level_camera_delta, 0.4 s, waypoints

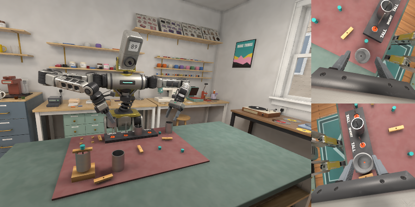R -241 292 802, 46 87 19, 38 0 -92, 51. L 124 310 956, -39 87 -30, -61 0 79, 72. Base. Camera 1269, 1 22 98, 100 -6 0

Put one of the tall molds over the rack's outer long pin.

R504511501500500500494 L497507498
